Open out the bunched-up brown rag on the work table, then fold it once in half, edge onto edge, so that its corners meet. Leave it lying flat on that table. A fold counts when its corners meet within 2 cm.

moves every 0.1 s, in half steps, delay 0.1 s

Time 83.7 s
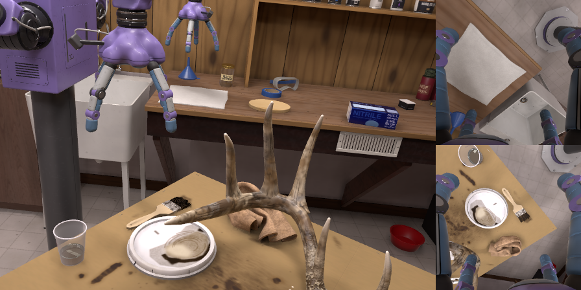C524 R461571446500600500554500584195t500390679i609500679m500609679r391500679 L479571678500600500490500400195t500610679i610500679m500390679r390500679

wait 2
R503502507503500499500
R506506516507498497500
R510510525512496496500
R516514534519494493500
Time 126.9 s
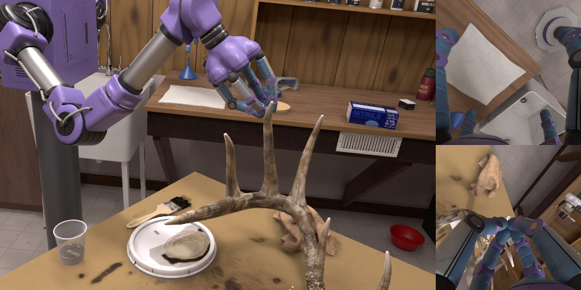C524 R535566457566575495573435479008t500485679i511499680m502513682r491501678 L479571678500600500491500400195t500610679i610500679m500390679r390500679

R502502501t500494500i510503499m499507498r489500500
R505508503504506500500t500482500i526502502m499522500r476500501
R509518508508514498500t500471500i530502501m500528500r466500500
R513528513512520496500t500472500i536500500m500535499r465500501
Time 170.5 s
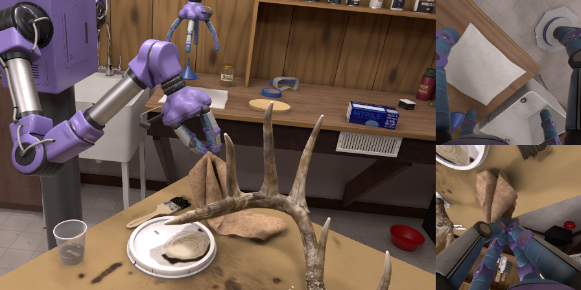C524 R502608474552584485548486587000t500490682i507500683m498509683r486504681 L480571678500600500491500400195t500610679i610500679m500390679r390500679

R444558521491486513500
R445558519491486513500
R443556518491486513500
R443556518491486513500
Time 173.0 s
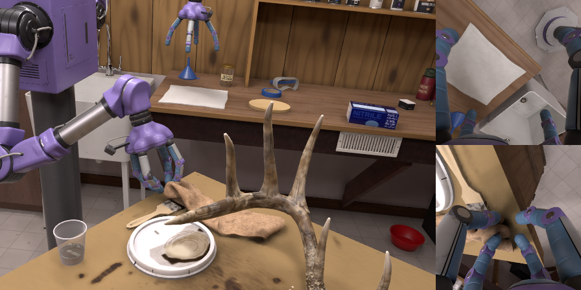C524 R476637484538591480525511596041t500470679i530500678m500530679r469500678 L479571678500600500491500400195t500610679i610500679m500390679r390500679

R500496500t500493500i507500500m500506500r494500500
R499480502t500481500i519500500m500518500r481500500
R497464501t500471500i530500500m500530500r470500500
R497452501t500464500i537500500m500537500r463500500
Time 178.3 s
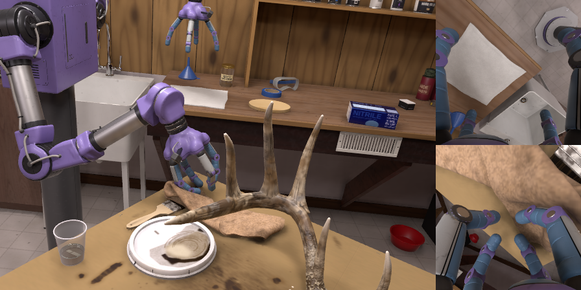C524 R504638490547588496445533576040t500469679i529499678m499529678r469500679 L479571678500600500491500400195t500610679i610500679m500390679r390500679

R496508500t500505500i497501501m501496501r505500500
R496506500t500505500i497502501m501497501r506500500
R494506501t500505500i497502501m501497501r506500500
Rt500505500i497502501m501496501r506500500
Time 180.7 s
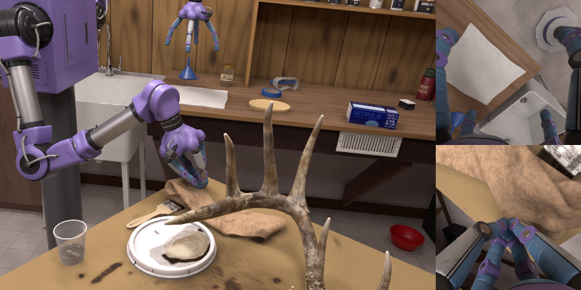C524 R501635493547588496445533576000t500489682i509498683m499507683r491498683 L479571678500600500491500400195t500610679i610500679m500390679r390500679

R499476509
R500490504500498500500
hold
R500500500500500500500t500504497i496502497m501497498r506503497
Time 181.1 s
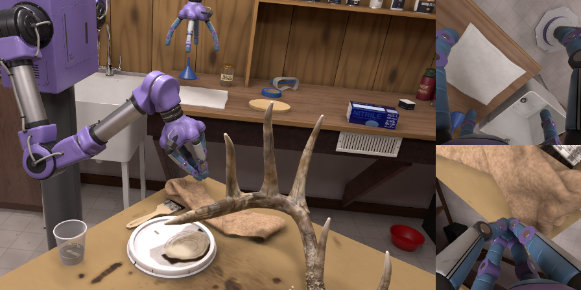C524 R501631495547588496444533576000t500489682i509498683m499507682r490498684 L479571678500600500491500400195t500610679i610500679m500390679r390500679

Ri498503496m502500497r503503496
Rt500504497m502500496r503504495
Rt500506496i493502494m502495494r507503493
hold
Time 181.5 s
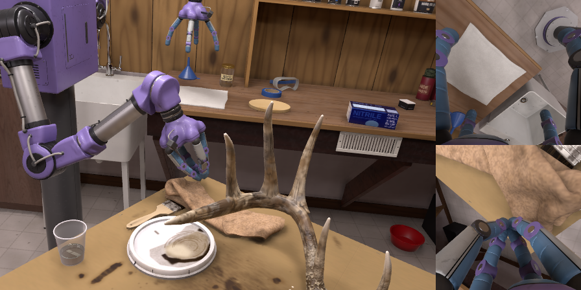C524 R501631495547588496444533576002t500490681i512501682m500511682r488500682 L479571678500600500491500400195t500610679i610500679m500390679r390500679

Rt500505497i491500495m501492495r509501495
R501500498i492500495r508501495
R502500497500504500500t500493500i504500498m501504498r496501498
R503500495500506500500t500475501i523500500m501526502r477501500
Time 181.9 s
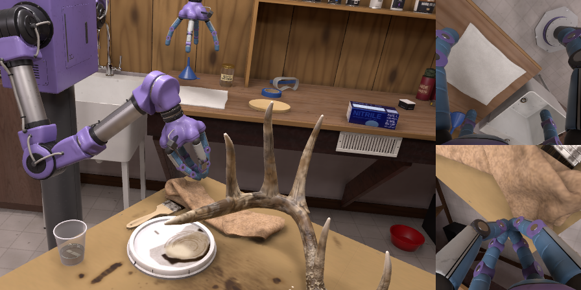C524 R501631495547588495445533577002t500490680i512501681m500512680r488501681 L479571678500600500491500400195t500610679i610500679m500390679r390500679

R504502493500508500500t500467499i536500498m501538501r465501498
R504502493500508500500t500473499i531500499m500531499r469500499
R504502493500508500500t500482498i521500499m500519497r480499499
R503500492500506500500i508500500m500507498
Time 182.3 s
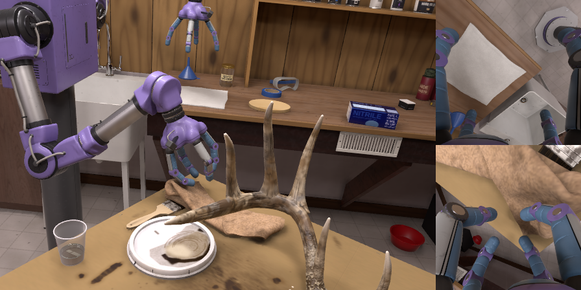C524 R502632493546588493450533580068t500457679i545501679m501545679r456502679 L479571678500600500491500400195t500610679i610500679m500390679r390500679

R503500492500506500500
R504502493500508500500t500499500
R504502493500508500500m499500500
R504500493500508500500t500501500i500499500m499499500r501499500
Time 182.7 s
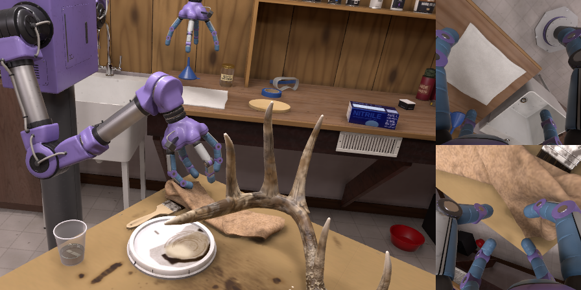C524 R503632491546588490454533582075t500452679i547501679m501548679r453501679 L480571678500600500491500400195t500610679i610500679m500390679r390500679

R503500492500508500500
R503502495500506500500
R504504493500506500500
R504504493500508500500
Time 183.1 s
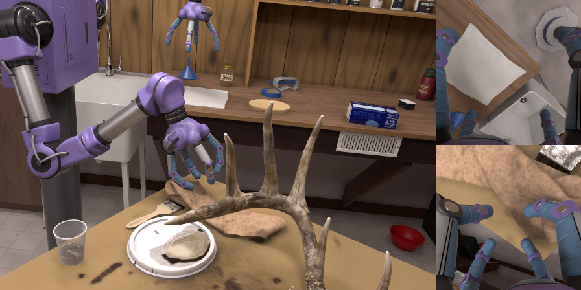C524 R503632490545588488458533585074t500453678i547500679m500547679r453500679 L479571678500600500491500400195t500610679i610500679m500390679r390500679

R503508495
R502514497498504499500
R500516496
R500516500500502500500
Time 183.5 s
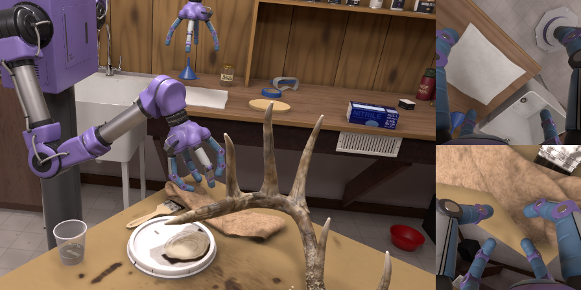C524 R504635489545588486461533586074t500453678i547500679m500547679r453500679 L479571678500600500491500400195t500610679i610500679m500390679r390500679

R500518500
R500516500
R500510500i500501500
hold
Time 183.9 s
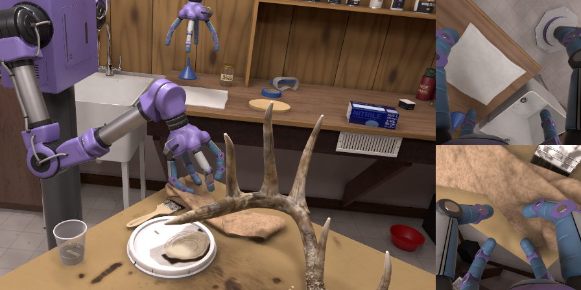C524 R504637489545588486461533586073t500453678i545499678m499546678r453500679 L479571678500600500491500400195t500610679i610500679m500390679r390500679

Ri502502501
Rm502501501
Ri503503502
Rt500504501i498502502m501496501r505500500
R500508500498500499500t500504500i497502501
Rt500505500i496501501m501495500r505500500
R499508502497500501500t500505500i496501500m501495500r506500500
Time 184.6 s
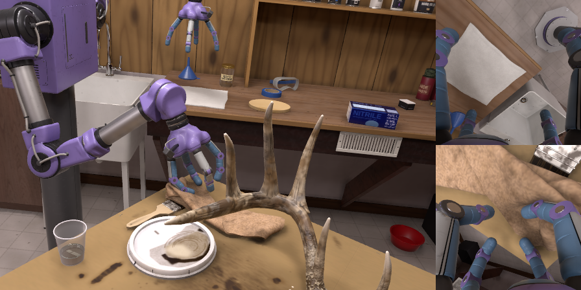C524 R504637489544588485461534586065t500457679i541499678m499542679r457500679 L479571678500600500491500400195t500610679i610500679m500390679r390500679

R499508502497500501500t500505500i496501501m501495500r505500500
R499506502497500501500t500505500i496502501m501496500r505500500
R499506502496500500500t500505500i497502501m501496501r506500500
R499506502t500505500i496502501m501496501r506500500
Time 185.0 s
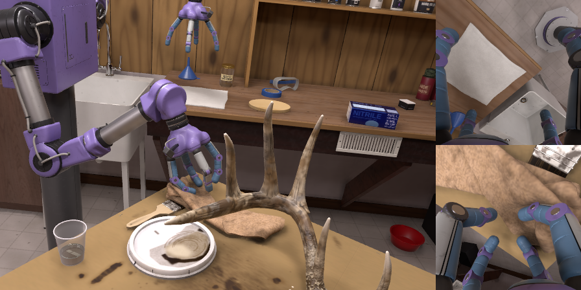C524 R503638489543588483461535585053t500463679i536498679m499535678r463500679 L479571678500600500491500400195t500610679i610500679m500390679r390500679

R498506503497500501500t500505500i496502500m501496501r506500500
R496508502t500505500i495502500m501496500r506500499
R496508502t500505500i495502500m501496500r506500500
R496506500t500505500m501496501r505500500
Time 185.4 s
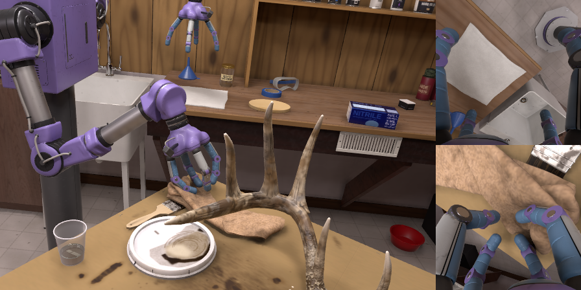C524 R503638490543588482461537584040t500469679i530498678m499529678r470500679 L479571678500600500491500400195t500610679i610500679m500390679r390500679

R496506500t500505500i497502501r505500500
R494506501t500505500i497502501m501497501r506500500
R494506501t500505500i497502501m502496501r505500500
R496508502t500505500i496502501m502496501r505500500
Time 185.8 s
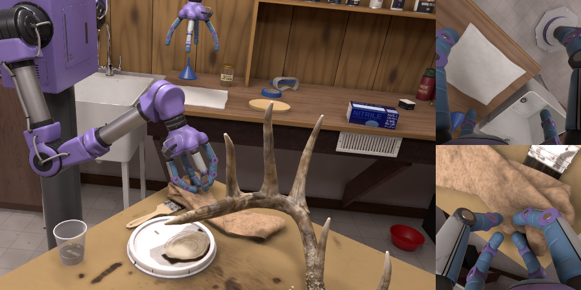C524 R501639490543588482461537584029t500475679i524498678m498523678r476500679 L479571678500600500491500400195t500610679i610500679m500390679r390500679

R496508502t500505500i496502501m502496501r506500500
R496508502t500505500i496502501m502496501r506500500
R497508501t500505500i496502501m502496501r506500500
R496508500t500505500i496503500m502496500r506500499
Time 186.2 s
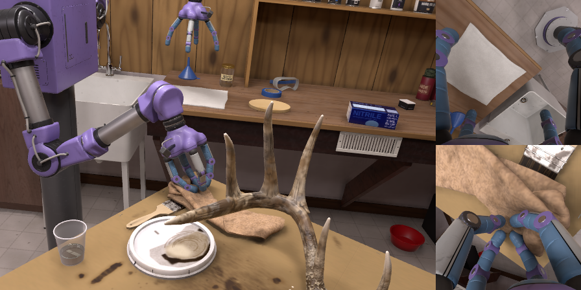C524 R501639490543588481461537584016t500481679i518497678m498517679r482500679 L479571678500600500491500400195t500610679i610500679m500390679r390500679

R494508501t500505500i495503500m502495500r506500499
R496508502t500505500i495504500m502495500r506500499
R496508502t500505500i495504500m503495500r505500500
R496510502t500506500i494505500m503494500r506500500
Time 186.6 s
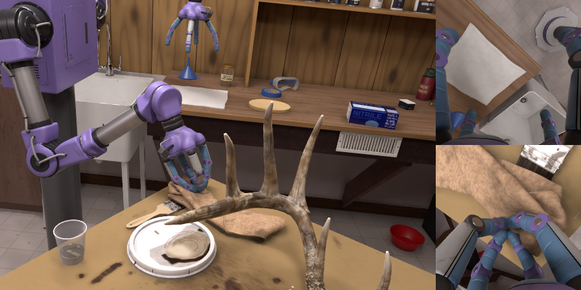C524 R500639490544588481461537584007t500486680i515495679m497513680r487499680 L479571678500600500491500400195t500610679i610500679m500390679r390500679

R494510501t500507499i493505499m504493499r507501499
Rt500508498i493505499m504492501r510501500
Rt500510498i490506500m504491499r511502498
Rt500511498
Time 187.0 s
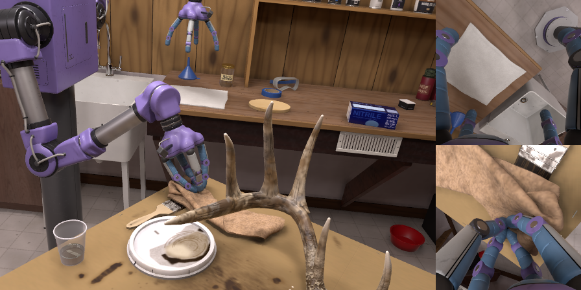C524 R499639491544588481461537584004t500487682i513494681m496510682r487498684 L479571678500600500491500400195t500610679i610500679m500390679r390500679

Rt500512497i488506498m504495496
Rt500520488i475505486m504475487r527502486
Rt500530480i460505474m504459476r543502474
R501508503t500537473i451505463m504449465r552502463
